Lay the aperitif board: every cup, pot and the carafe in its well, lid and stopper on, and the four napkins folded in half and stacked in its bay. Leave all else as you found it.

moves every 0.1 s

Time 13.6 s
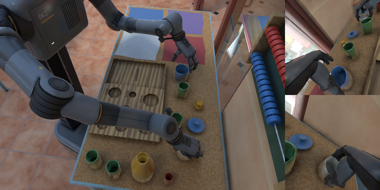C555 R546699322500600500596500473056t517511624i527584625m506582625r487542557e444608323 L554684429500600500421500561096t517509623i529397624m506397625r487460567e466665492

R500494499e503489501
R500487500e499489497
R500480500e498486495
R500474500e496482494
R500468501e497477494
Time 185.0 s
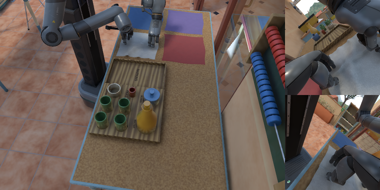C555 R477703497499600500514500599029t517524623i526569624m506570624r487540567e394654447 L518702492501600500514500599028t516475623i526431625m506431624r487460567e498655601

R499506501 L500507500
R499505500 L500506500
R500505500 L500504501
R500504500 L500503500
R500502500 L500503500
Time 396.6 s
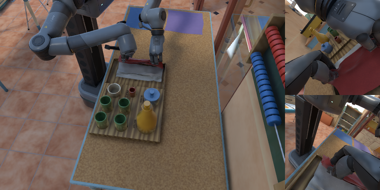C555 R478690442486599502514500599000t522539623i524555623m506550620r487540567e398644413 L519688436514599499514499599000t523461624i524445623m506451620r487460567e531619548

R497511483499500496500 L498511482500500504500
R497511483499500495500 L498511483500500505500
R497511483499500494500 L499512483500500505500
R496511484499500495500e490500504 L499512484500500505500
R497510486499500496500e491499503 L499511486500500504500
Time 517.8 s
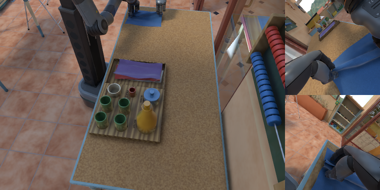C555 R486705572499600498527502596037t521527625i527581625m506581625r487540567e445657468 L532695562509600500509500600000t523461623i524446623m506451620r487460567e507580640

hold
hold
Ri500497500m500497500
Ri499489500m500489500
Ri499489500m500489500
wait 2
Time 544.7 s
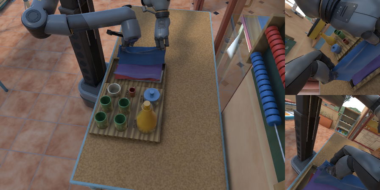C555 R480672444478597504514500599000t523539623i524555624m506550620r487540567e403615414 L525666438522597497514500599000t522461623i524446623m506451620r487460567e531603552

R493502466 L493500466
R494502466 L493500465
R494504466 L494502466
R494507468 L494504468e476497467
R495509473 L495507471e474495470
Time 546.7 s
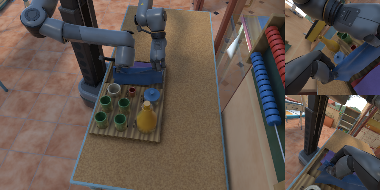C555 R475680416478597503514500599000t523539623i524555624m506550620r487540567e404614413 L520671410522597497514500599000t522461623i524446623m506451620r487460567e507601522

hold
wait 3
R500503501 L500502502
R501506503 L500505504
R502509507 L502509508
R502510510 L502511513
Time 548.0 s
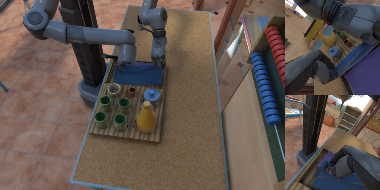C555 R476686426479598502514501599000t523539623i524555624m506550620r487540567e403618415 L522678423521598497514500599000t522461623i524446623m506451620r487460567e519604533

R501506515500500497500 L503511519501500503500
R501507516500500496500 L503512518501500503500e510500514
R501508516500500495500 L503512518501500504500e509500513
R501507515500500495500 L503513518501500505500
R501507514499500495500 L503514518501500506500
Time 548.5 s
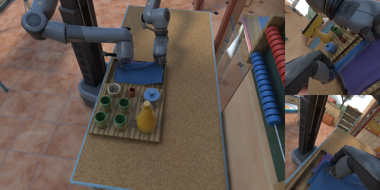C555 R477690434486599502514500599000t523539623i524555624m506550620r487540567e400620417 L524685433515599498514500599000t522461623i524446623m506451620r487460567e524605541

R500508515499500494500 L503514516501500506500
R500509516499500493500 L503515515501500506500
R500508513499500494500 L502514514501500506500
R500506509500500496500 L502511511500500505500
R500504506500500497500 L502508508500500503500
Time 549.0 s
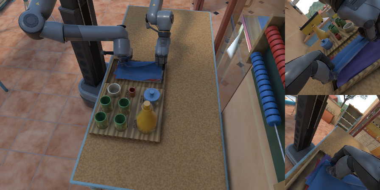C555 R478694441496600500514500599000t523539623i524555624m506550620r487540567e396622419 L525692440505600499514500599000t522461623i524446623m506451620r487460567e526608546

R501502504 L502505505501500502500
R500501502500500499500
hold
hold
hold
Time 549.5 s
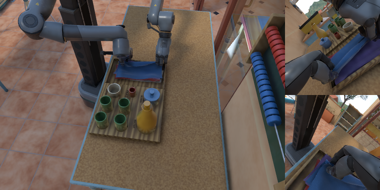C555 R478695442498600500514500599000t523539623i524555624m506550620r487540567e395622419 L525694441502600500514500599000t522461623i524446623m506451620r487460567e527609547

hold
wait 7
L500500500499500500500
R500500501499500500500 L500500501497500500500
R500500501498500500500 L500500502496500501500
R500499502497500500500 L500500502495500501500
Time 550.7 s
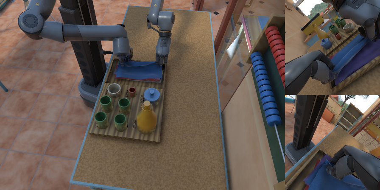C555 R478695442498600498514502599000t523539623i524555624m506550620r487540567e395622419 L525694442501600496514504599000t522461623i524446623m506451620r487460567e527610549

R500499502497500500500 L500500502495500501500
R500500501497500500500 L500500502495500501500
R500500501497500500500 L500501501494501501500
R500499502497500500500 L501501501494500501500
R500499501497500500500 L501500502494500501500
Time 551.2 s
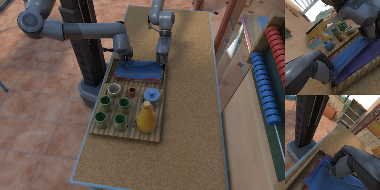C555 R478695443498600492514508599000t523539623i524555624m506550620r487540567e395621419 L525694442499599485514515598000t522461623i524446623m506451620r487460567e528613554

R500500501497500500500 L500500502495500502500
R500500502497500500500 L500501502495500502500
R500500502497500500500 L500501502494500501500
R500500501497500500500 L500500501494500501500
R500499501497500500500 L500500501495500501500
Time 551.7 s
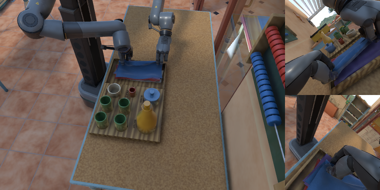C555 R478695443498599487514513598000t523539623i524555624m506550620r487540567e395621419 L525694442497597475514525596000t522461623i524446623m506451620r487460567e528618559

R500499501497500500500 L501501502495500501500
R500500501497500500500 L501501502495500501500
hold
R499500501499500500500 L499500500498500500500
hold
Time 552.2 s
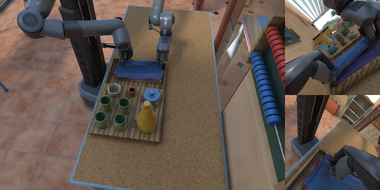C555 R478695443498598483514517598000t523539623i524555624m506550620r487540567e395620419 L525694443496595469513531594000t522461623i524446623m506451620r487460567e527621562

hold
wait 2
Lt499507501
hold
Lt499507500
Lt499507500i500503499
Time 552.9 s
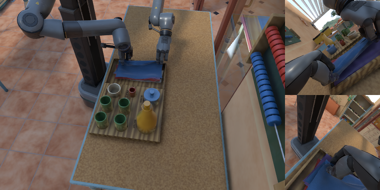C555 R478695443498598483514517598000t523539623i524555624m506550620r487540567e395620419 L525694443496595469513531594001t522468624i524450622m506451620r487460567e527621562

Lt499508500i500502499
hold
hold
hold
hold
Ri500503500m500505502
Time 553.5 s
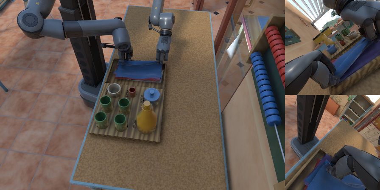C555 R478695443498599483514517598000t523539623i524555624m506550620r487540567e395620419 L525694443496595469513531594008t520476624i524452621m506451620r487460567e527621562

Rm500505501
Ri500503500
Ri500503500m500505501
Rt500502500i500503500m500505502
Ri500503500m500505502
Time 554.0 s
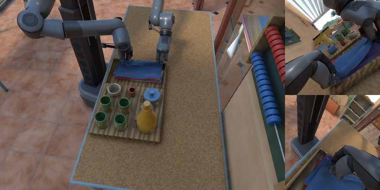C555 R478695443498599483514517598001t524543622i525561624m506559622r487540567e395620419 L525694443496595469513531594008t520476624i524452621m506451620r487460567e527621562

Ri500503500m500505501
Ri500503500m500505501
Ri500504500m500505501
Ri500504500m500505501
Ri500505501m500505501
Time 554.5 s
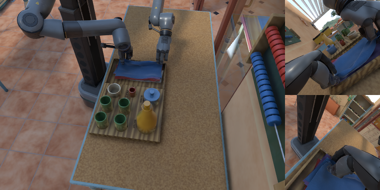C555 R478695443498599483514517598007t524543622i525567624m506567624r487540567e395620419 L525694443496595469513531594008t520476624i524452621m506451620r487460567e527621562

Ri500505501m500505501
Ri500505500m500505500
Rm500504500
Ri500503500
hold
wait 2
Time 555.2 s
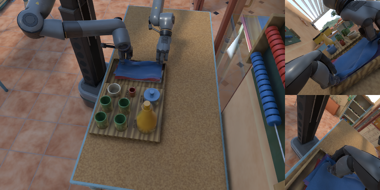C555 R478695443498599483514517598013t524543622i526573625m506573624r487540567e395620419 L525694443496595469513531594008t520476624i524452621m506451620r487460567e527621562

hold
R501500501501500500500 L500500501
R501500503502500500500 L501500502
R501500504502499500500 L501500503
R500500505503499500500 L500500503
R500500505503500500500 L500500503
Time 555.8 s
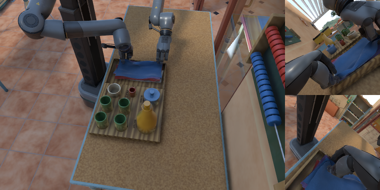C555 R478695445498599486513514598013t524543622i526573625m506573624r487540567e395621419 L526694443496595469513531594008t520476624i524452621m506451620r487460567e527621563

R500500504503501500500 L500499503
R501500505503500500500 L500499503
R501500505503500499500 L501500503
R500500504503500499500 L501500503
R500500503
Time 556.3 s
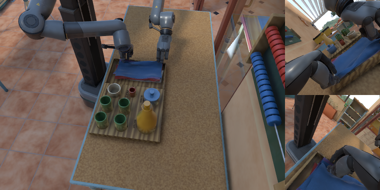C555 R479695448499600492513508599013t524543622i526573625m506573624r487540567e395622420 L526694445496595469513531594008t520476624i524452621m506451620r487460567e528621565

R500500501501500500500
hold
R500500500
hold
hold
R500497501
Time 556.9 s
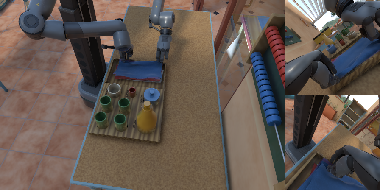C555 R479695448499600493513507599013t524543622i526573625m506573624r487540567e395622420 L526694445496595469513531594008t520476624i524452621m506451620r487460567e528621565

R500494501
R500491498
R500490494499500500500
R499493488497500501500
R498497482497500501500
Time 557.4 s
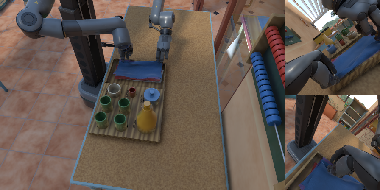C555 R478691445498600491513509599013t524543622i526573625m506573624r487540567e395619418 L526694445496595469513531594008t520476624i524452621m506451620r487460567e528621565

R498499479497500500500
R497501479496500500500
R497500480496500501500
R498500481496500501500
R499501481497500500500
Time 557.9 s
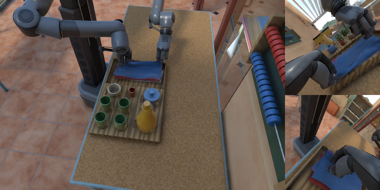C555 R477691434497599484513516598013t524543622i526573625m506573624r487540567e394616417 L526694445496595469513531594008t520476624i524452621m506451620r487460567e528621565

R498502482497500500500
R498506488
R499510495
R500509499499500500500
R500506499
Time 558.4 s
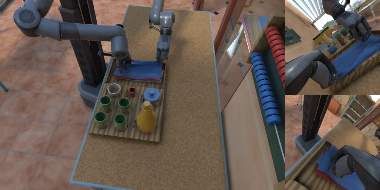C555 R476695428497598481513519597013t524543622i526573625m506573624r487540567e394616417 L526694445496595469513531594008t520476624i524452621m506451620r487460567e528621565

hold
R500501501
R500500501
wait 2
R500501500
R500502500
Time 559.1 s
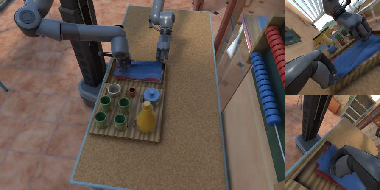C555 R476696428497598481513519597013t524543622i526573625m506573624r487540567e395617417 L526694445496595469513531594008t520476624i524452621m506451620r487460567e528621565

R500503500
R500503500
hold
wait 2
R500501500
R500502500
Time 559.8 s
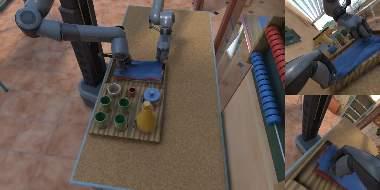C555 R477697428497598481513519597013t524543622i526573625m506573624r487540567e395618418 L526694445496595469513531594008t520476624i524452621m506451620r487460567e528621565

R500502500
R499502501
R499501502
R499500504
R500500504
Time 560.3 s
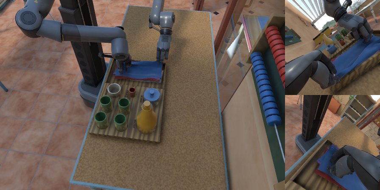C555 R476698429497598481513519597013t524543622i526573625m506573624r487540567e395618418 L526694445496595469513531594008t520476624i524452621m506451620r487460567e528621565

R500500504
hold
hold
hold
R499501501
hold
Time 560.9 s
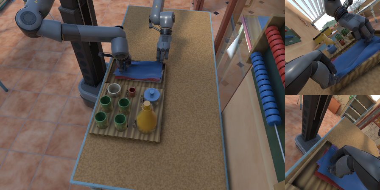C555 R476698430497598481513519597013t524543622i526573625m506573624r487540567e394618418 L526694445496595469513531594008t520476624i524452621m506451620r487460567e528621565

R500501500
R500501500
R500501501
R500501503
R500500503
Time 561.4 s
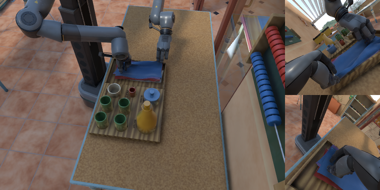C555 R476699431497598481513519597013t524543622i526573625m506573624r487540567e395619418 L526694445496595469513531594008t520476624i524452621m506451620r487460567e528621565

R500500503
hold
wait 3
R500501500
R500501501
R500501502
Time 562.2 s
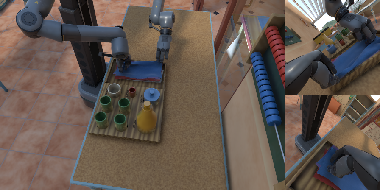C555 R476699431497598481513519597013t524543622i526573625m506573624r487540567e395619418 L526694445496595469513531594008t520476624i524452621m506451620r487460567e528621565

R500501502
R499500503
R499500504
R499500504
hold
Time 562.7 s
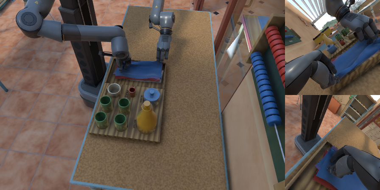C555 R476699433497598481513519597013t524543622i526573625m506573624r487540567e394619418 L526694445496595469513531594008t520476624i524452621m506451620r487460567e528621565

hold
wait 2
R500501500
R500501501
R500501503
R500500504
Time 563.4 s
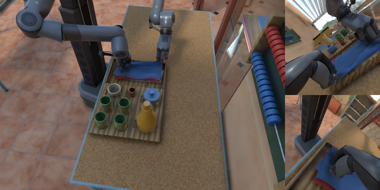C555 R476700434497598481513519597013t524543622i526573625m506573624r487540567e394619419 L526694445496595469513531594008t520476624i524452621m506451620r487460567e528621565

R500500504
R499500503
R499500503
hold
R500500501
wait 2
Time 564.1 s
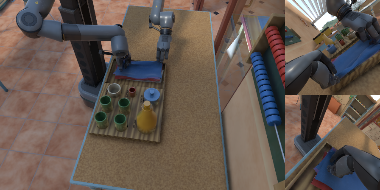C555 R476700435497598481513519597013t524543622i526573625m506573624r487540567e394620419 L526694445496595469513531594008t520476624i524452621m506451620r487460567e528621565

R500500501
R500500502
R500500503
R499500504
R499500505
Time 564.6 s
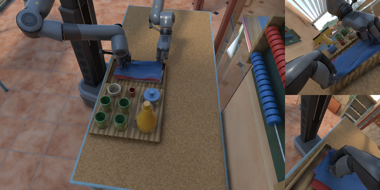C555 R476700436497598481513519597013t524543622i526573625m506573624r487540567e394620419 L526694445496595469513531594008t520476624i524452621m506451620r487460567e528621565

R499499505
hold
R500500502
hold
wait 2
R500500501
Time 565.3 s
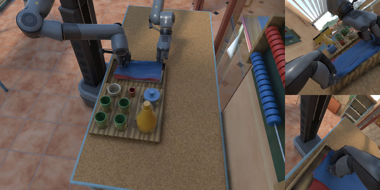C555 R475700438497598481513519597013t524543622i526573625m506573624r487540567e394620419 L526694445496595469513531594008t520476624i524452621m506451620r487460567e528621565

R500500502
R500499504
R499499504
R499500504
hold
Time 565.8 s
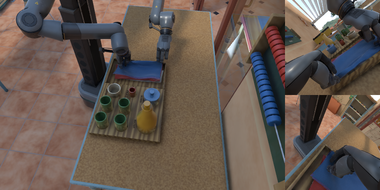C555 R475700440497598481513519597013t524543622i526573625m506573624r487540567e393620419 L526694445496595469513531594008t520476624i524452621m506451620r487460567e528621565

hold
hold
R500497501 L500498501
R500493501 L500496501
R500488500 L500493501
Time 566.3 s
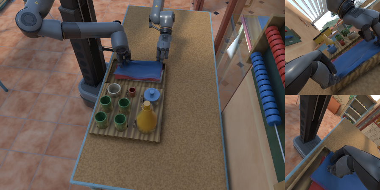C555 R475698440497598481513519597013t524543622i526573625m506573624r487540567e393620419 L526693445496595469513531594008t520476624i524452621m506451620r487460567e528621565

R500483500 L500490501
R500481500501500500500 L500485502501500500500
R500480500503500500500 L500481502502500500500
R500481499505500500500 L501480502503500500500
R500482499507500499500 L500482502504500500500
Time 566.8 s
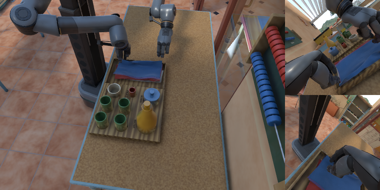C555 R475687440498599486513514598013t524543622i526573625m506573624r487540567e392614417 L526684447496596472513528595008t520476624i524452621m506451620r487460567e531616567

R500483500508500499500 L500484502504500500500e507481499
R500483500508500499500 L500485502504500500500
R500485499507500499500 L500488502504500500500
R500488500505500500500 L500490501503500500500
R500491500504501500500 L501493501502500500500
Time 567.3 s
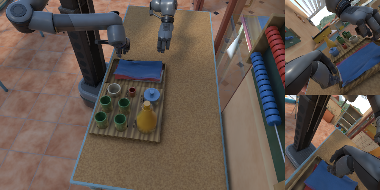C555 R475679441500600498513502599013t524543622i526573625m506573624r487540567e390612417 L526677448497598478513522597008t520476624i524452621m506451620r487460567e534608566

R501495499 L501495500
R500498500501500500500
L500499500
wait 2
R500497500t493480501i500497500m500498500 L500497502t496498500i502481504m500483505
R500494500501500500500t493474501i500502500m500503500 L500494505501500500500t496503500i502480504m500478505
